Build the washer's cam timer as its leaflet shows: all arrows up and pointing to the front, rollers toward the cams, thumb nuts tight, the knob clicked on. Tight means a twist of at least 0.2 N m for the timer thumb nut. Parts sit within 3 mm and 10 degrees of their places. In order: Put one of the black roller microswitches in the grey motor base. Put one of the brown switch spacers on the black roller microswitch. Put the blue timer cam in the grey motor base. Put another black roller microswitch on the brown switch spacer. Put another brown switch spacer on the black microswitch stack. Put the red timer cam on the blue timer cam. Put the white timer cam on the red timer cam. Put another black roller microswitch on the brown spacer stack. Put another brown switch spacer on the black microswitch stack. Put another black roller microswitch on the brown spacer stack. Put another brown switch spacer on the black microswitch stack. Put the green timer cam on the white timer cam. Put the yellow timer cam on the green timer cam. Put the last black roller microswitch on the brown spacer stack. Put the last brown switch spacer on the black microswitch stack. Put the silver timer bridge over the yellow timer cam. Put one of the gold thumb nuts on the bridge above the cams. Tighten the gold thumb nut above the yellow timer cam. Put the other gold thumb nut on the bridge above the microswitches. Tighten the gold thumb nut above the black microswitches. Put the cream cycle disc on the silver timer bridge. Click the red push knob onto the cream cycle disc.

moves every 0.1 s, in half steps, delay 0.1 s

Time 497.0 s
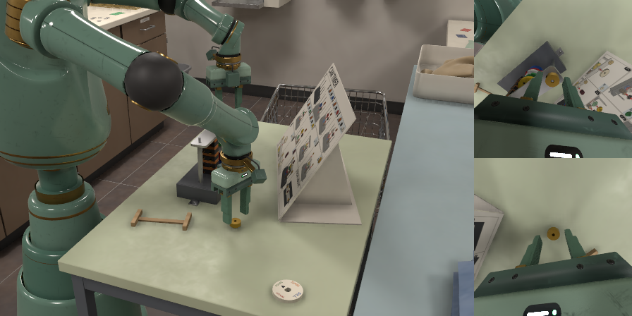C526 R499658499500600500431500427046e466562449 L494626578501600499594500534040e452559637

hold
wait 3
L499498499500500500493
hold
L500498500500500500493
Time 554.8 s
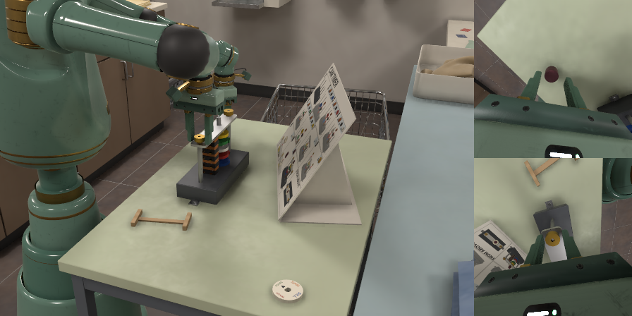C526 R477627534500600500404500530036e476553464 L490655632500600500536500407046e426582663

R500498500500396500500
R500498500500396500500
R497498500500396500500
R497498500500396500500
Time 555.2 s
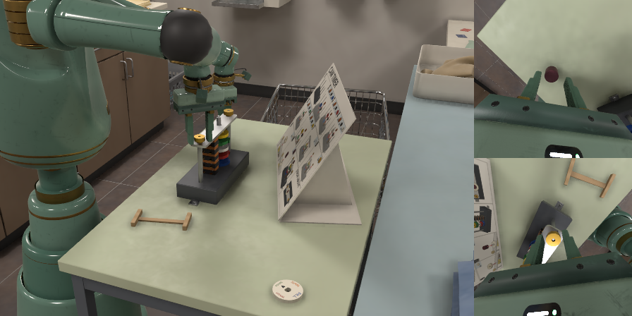C526 R477627534500600499412500453036e478548466 L490655632500600500536500407046e426582663

R500498500500396500500
R500498500500396500500
R500498500500396500500
R500500500500396500500
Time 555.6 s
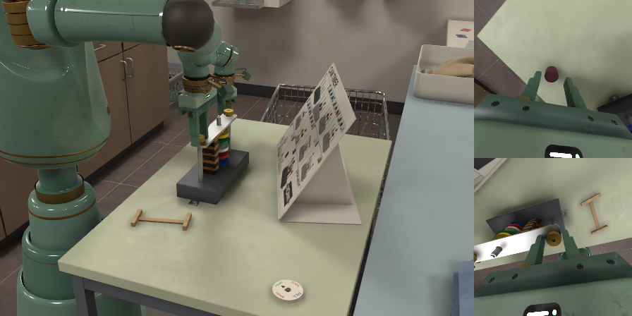C526 R477627534501600500471500404036e478542468 L490655632500600500536500407046e426582663

R500500500500400500500
R497498500499404501500
R497498500499416501500
R499498499500436500500
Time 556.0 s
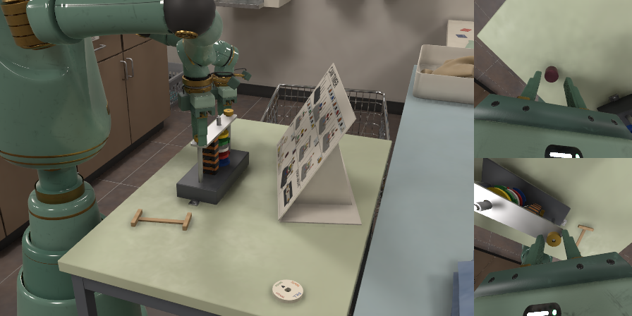C526 R477626534500600500542500409036e479537470 L490655632500600500536500407046e426582663

R500498500500460500500
R499498499500484500500
hold
R500500500500500500500
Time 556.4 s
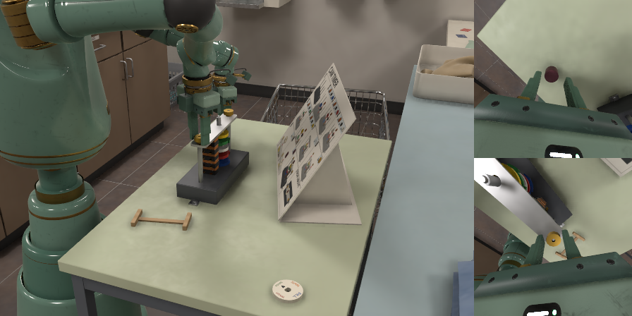C526 R477626534500600500564500423036e479535471 L490655632500600500536500407046e426582663

R499500501500500500465
hold
hold
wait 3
R497500500500510500500
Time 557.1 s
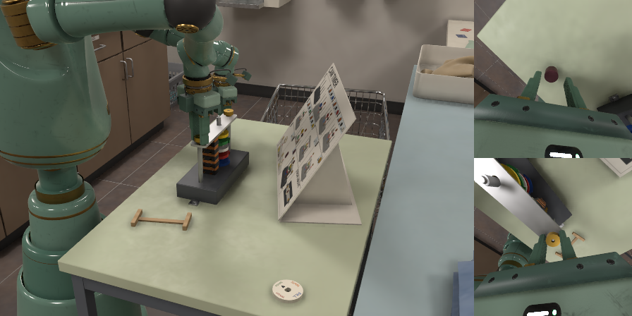C526 R477626534500600500564500423026e479535471 L490655632500600500536500407046e426582663

R497500500500530500500
R497502500500554500500
R497502500500576500500
R496502501500590500500
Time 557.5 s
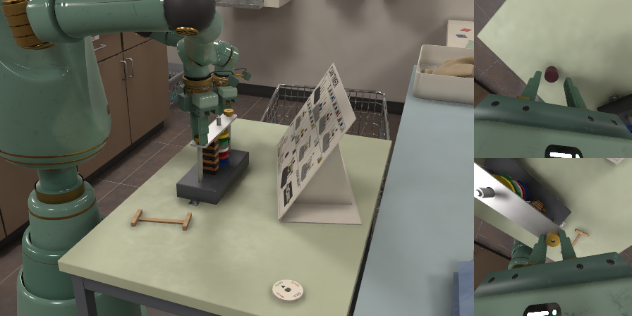C526 R477626534500600500546500411026e479536470 L490655632500600500536500407046e426582663

R496500501500600500500
R496500501500604500500
R497500503500608500500
R497500503500606500500
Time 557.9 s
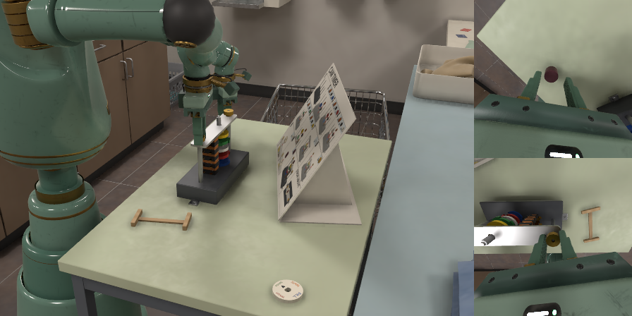C526 R477626534500600499476499403026e478541468 L490655632500600500536500407046e426582663

R497500503500606500500
R497502503501606501500
R497500503503606500500
R497500503501606499500
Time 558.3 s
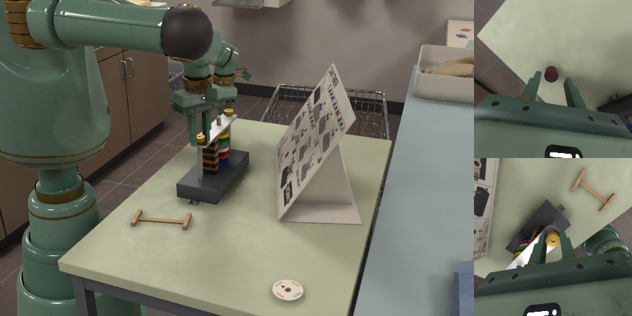C526 R477626533500600499414499449026e478547466 L490655632500600500536500407046e426582663

R497500503500606500500
R498500504500604500500
R498500504501604499500
R498500504501606499500
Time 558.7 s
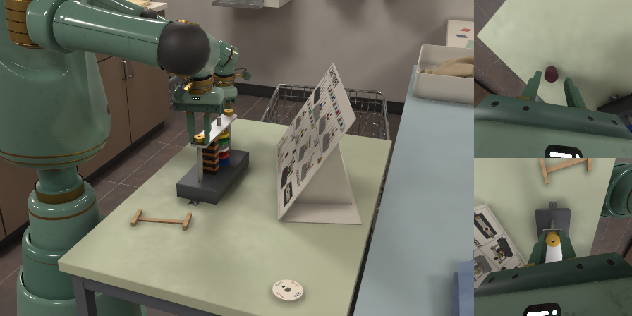C526 R477626533499600499403500524026e476553464 L490655632500600500536500407046e426582663

R498500504501608499500
R498500504500606500500
R500500503500604500500
R500500503501604499500
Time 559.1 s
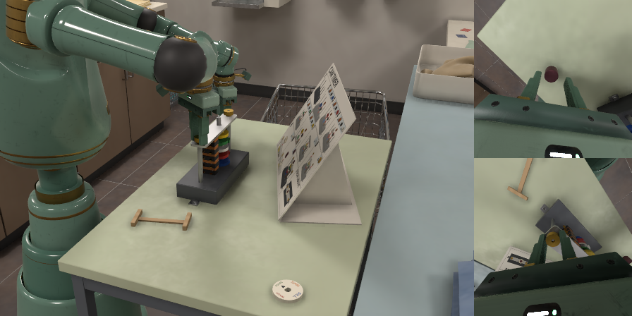C526 R477627533499600500449500586026e475559462 L490655632500600500536500407046e426582663

R500500503501606499500
R500500503501606499500
R500502503500606500500
R500500503500606500500
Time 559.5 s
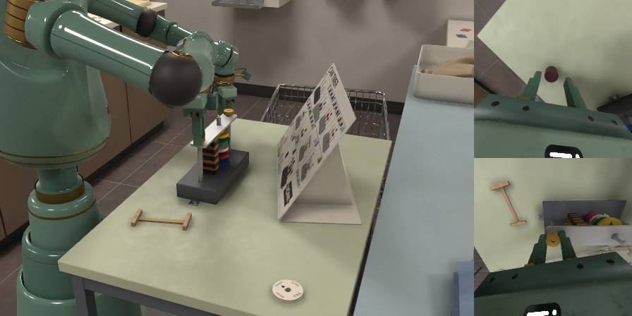C526 R477627534500600500524500597026e473565462 L490655632500600500536500407046e426582663

R500500503500608500500
R499500501500606500500
R500500500500606500500
R500500500500604500500
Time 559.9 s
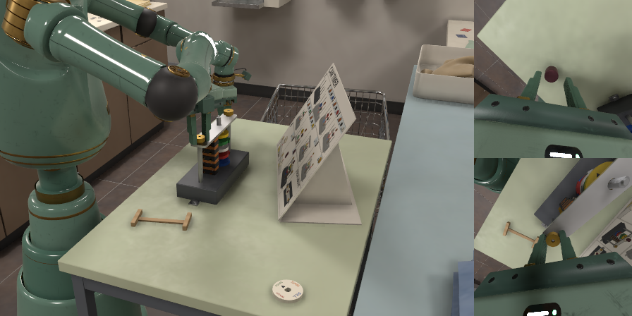C526 R477627534500600500586500552026e471572462 L490655632500600500536500407046e426582663

R499502501500598500500
R499500501500584500500
R499500501500564500500
R499500501500540500500
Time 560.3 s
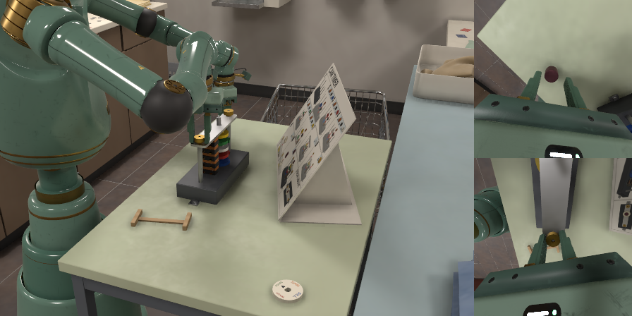C526 R477627534500600500598500482026e468578462 L490655632500600500536500407046e426582663

R499500501501518499500
hold
hold
R500500500500500500514
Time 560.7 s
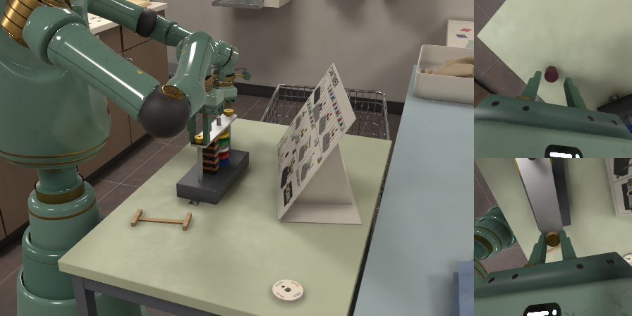C526 R477627534500600500593500464026e467580462 L490655632500600500536500407046e426582663

R500500500500500500510
hold
R497498500
R497498500500496500500
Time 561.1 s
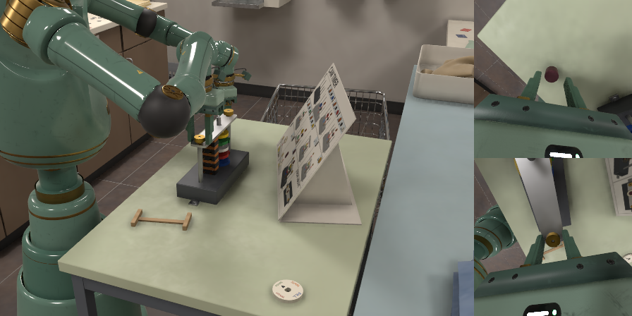C526 R477627534500600500593500464036e467580462 L490655632500600500536500407046e426582663

R500500500500480500500
R500500500500460500500
R499500499500434500500
R499500499500414500500
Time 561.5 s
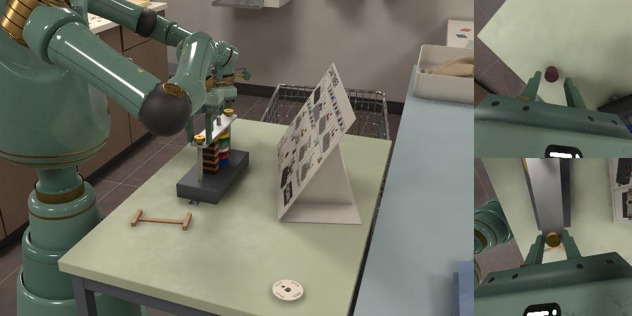C526 R477627534500600500598500479036e468578462 L490655632500600500536500407046e426582663

R500498500500404500500
R499498501500400500500
R499498501500396500500
R500500500500396500500
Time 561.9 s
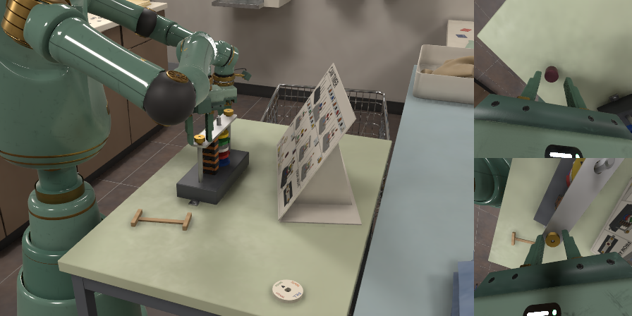C526 R477627534500600500588500547036e471572462 L490655632500600500536500407046e426582663

R500500500500396500500
R500498500500398500500
R499498499501396501500
R499500499501396501500
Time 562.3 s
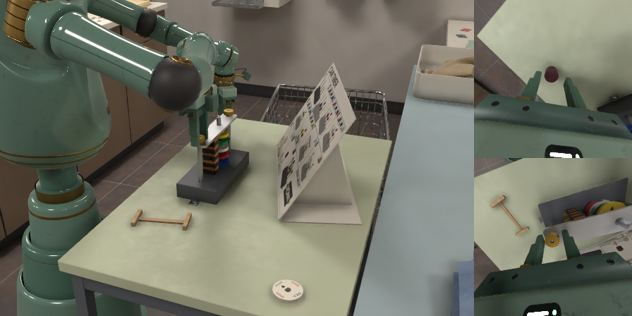C526 R477627534500600500530500595036e473566462 L490655632500600500536500407046e426582663

R499500499500396500500
R500498500500396500500
R500498500500396500500
R500498500501394499500
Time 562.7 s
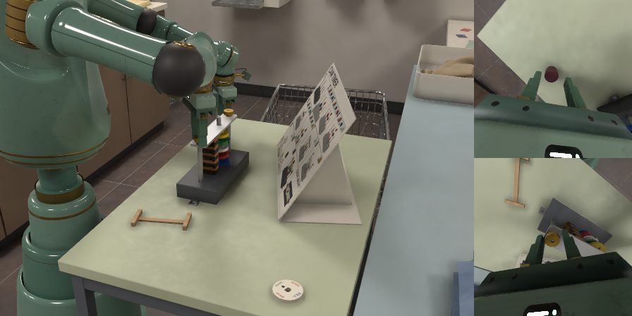C526 R477627534499600500454500589036e475560463 L490655632500600500536500407046e426582663

R497498500501396501500
R497498500500396500500
R500498500500396500500
R500498500500396500500
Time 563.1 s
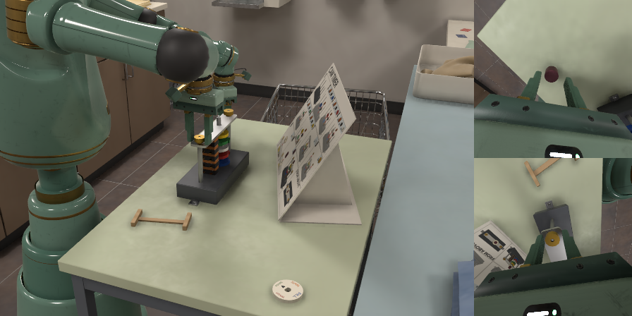C526 R477627534500600500405500530036e476554464 L490655632500600500536500407046e426582663

R500498500500400500500
R499500499500408500500
R499500499500428500500
R500498500500448500500
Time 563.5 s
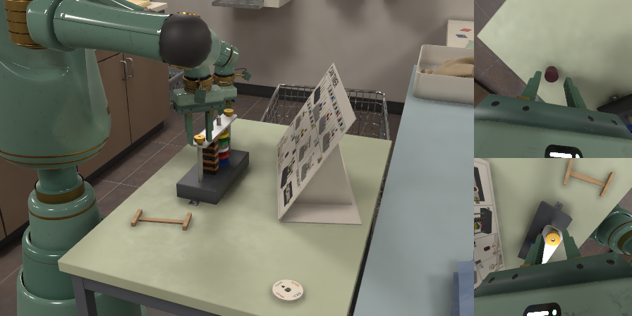C526 R477627534500600500410500457036e477549465 L490655632500600500536500407046e426582663

R500498500500472500500
hold
hold
R497500500500500500465
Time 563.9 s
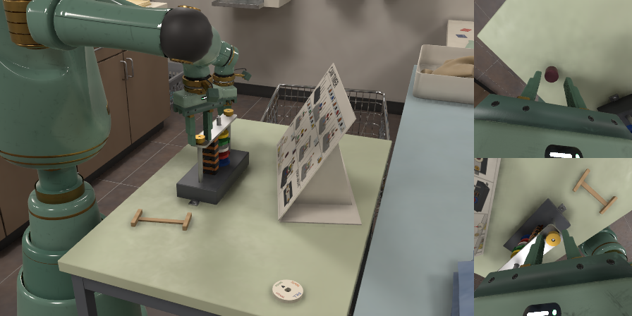C526 R477627534500600500423500436036e478547466 L490655632500600500536500407046e426582663

hold
R500498500
hold
hold
hold
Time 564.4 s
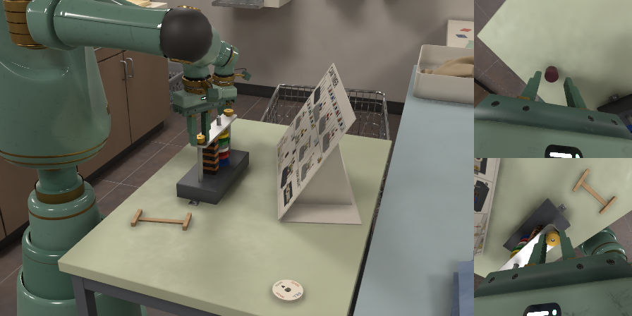C526 R477627534500600500423500436026e478547466 L490655632500600500536500407046e426582663

R500500500500510500500
R500500500500530500500
R500502500500554500500
R500502500500574500500
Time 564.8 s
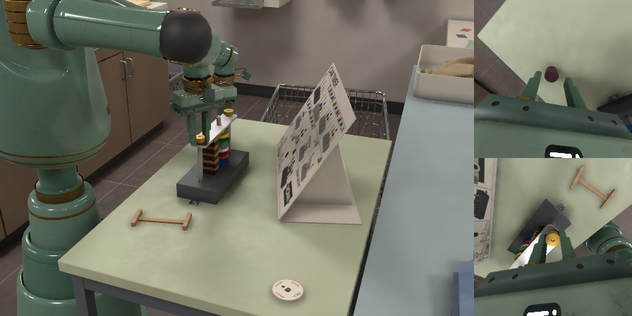C526 R477627534500600500414500449026e478548466 L490655632500600500536500407046e426582663

R500502500500590500500
R500500500500600500500
R500500500500604500500
R499502501500606500500
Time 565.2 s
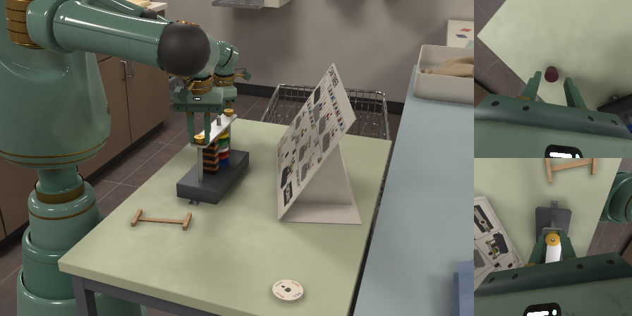C526 R477627534500600499401500515026e477552464 L490655632500600500536500407046e426582663

R499502501500604500500
R497502500500604500500
R497500500500604500500
R497500500500604500500
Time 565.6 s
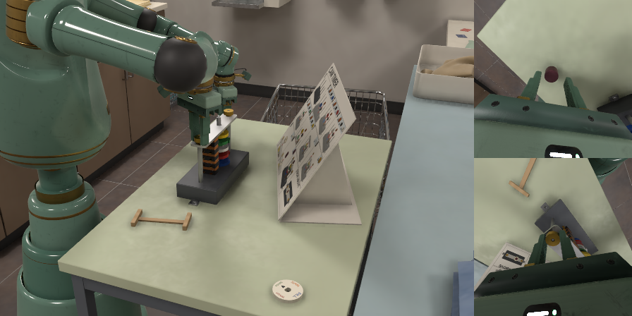C526 R477627534500600500441500581026e475559463 L490655632500600500536500407046e426582663

R499500501501604499500
R497502503501602499500
R497502503500604500500
R497500503501604501500
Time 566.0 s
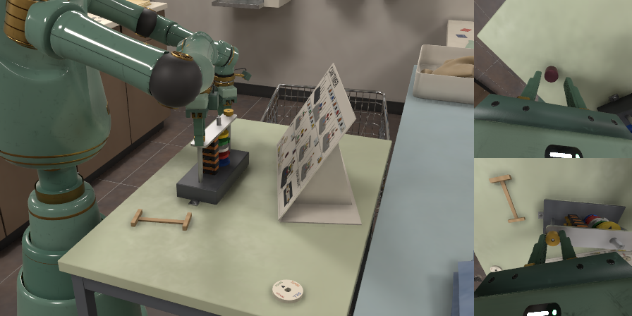C526 R477627533500600500515500599026e473565462 L490655632500600500536500407046e426582663

R497500503501604501500
R497500503500604500500
R497500503500604500500
R497502503500604500500
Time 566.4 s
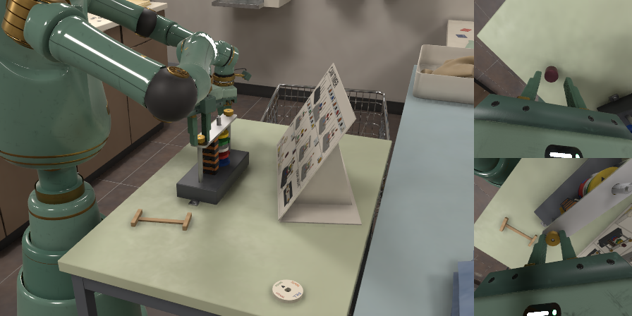C526 R477627533500600500581500559026e471571461 L490655632500600500536500407046e426582663

R498500504501602499500
R500500500500496500500
hold
hold
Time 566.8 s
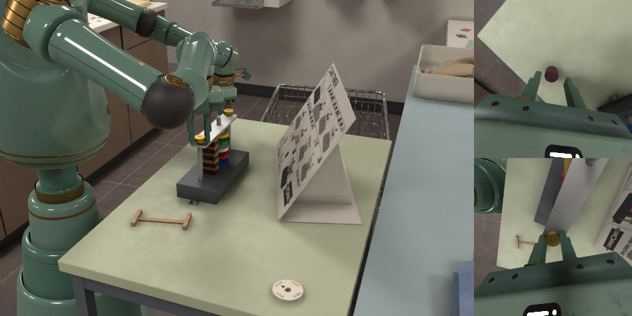C526 R477627534500600500594500533026e469575462 L489655633500600500536500407046e426582663

hold
hold
R500498500500524500500e501498501
R500498500500552500500e501498501
R499496501500560500500
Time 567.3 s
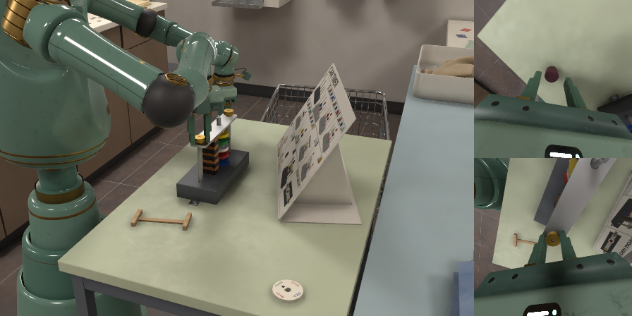C526 R477627533500600500596500528026e470574462 L490655632500600500536500407046e426582663

R499496501500554500500
R499496501500540500500
R499496501500528500500
R499498501500520500500
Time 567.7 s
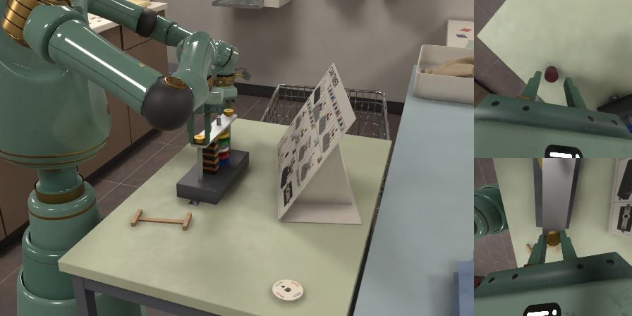C526 R477627534500600500600500490027e469576462 L490655632500600500536500407046e426582663

R497498500500514500500
R499498499500510500500
R499498499500508500500
hold
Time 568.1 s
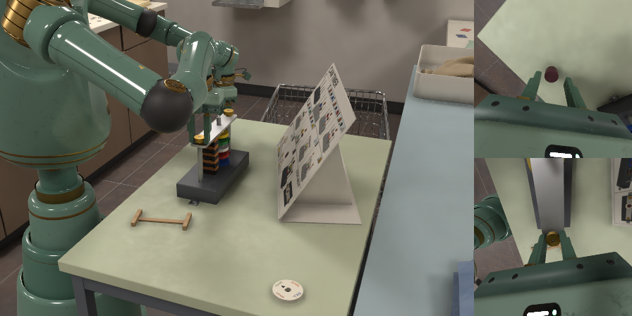C526 R477627534500600500598500478026e469577462 L490655632500600500536500407046e426582663

R499498499500504500500
hold
hold
R499498499500504500500
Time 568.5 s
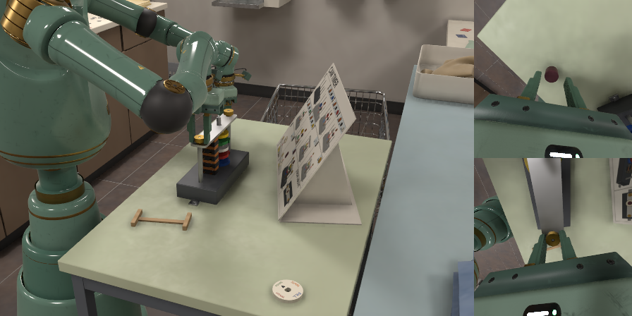C526 R477627534500600500597500476026e468577462 L490655633500600500536500407046e426582663

R499498499500508500500
R499498499500510500500
R499498499500510500500
R499498501500508500500
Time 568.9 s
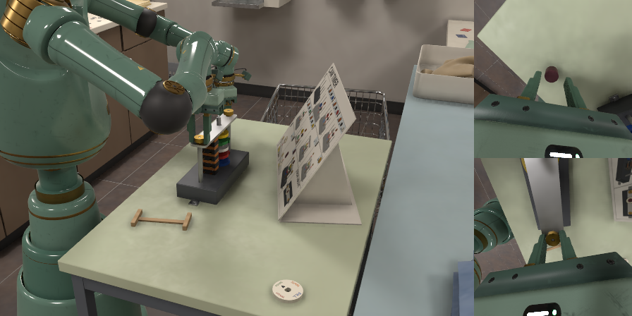C526 R477627533500600500596500472026e468578462 L490655632500600500536500407046e426582663

R499498501500506500500
R499498501500506500500
hold
R499498499500504500500
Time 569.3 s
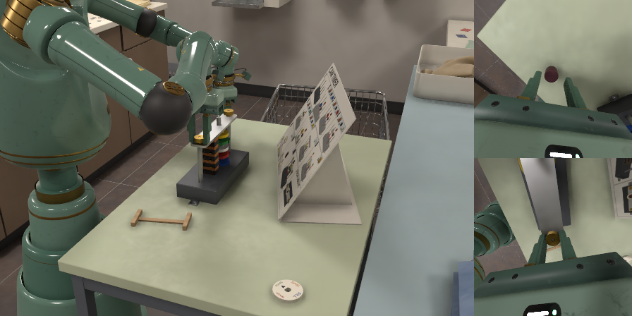C526 R477627533500600500595500468026e468578462 L490655632500600500536500407046e426582663

R499498499500504500500
hold
hold
R499498499500502500524
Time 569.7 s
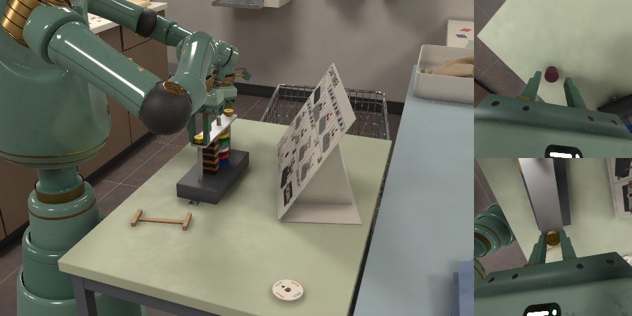C526 R477627533500600500594500467026e468578462 L490655632500600500536500407046e426582663

hold
hold
R499500501
R499498501500502500526
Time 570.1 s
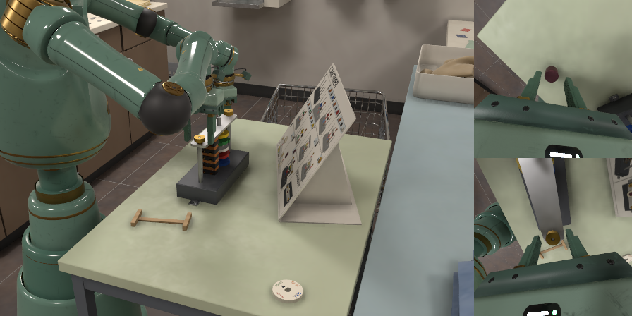C526 R477626533500600500594500466050e468578462 L490655632500600500536500407046e426582663

R500492500
R501480499
R501470499500498500500
R505466485500494500500
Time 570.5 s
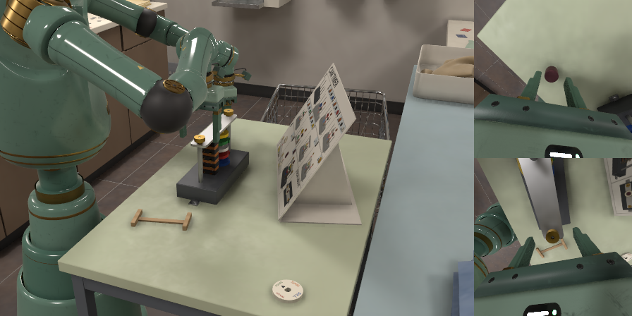C526 R477624533500600500594500466076e468577462 L490655632500600500536500407046e426582663

R513468464500488500500
R519480444500482500500
R527494426500478500500
R531506412500474500500
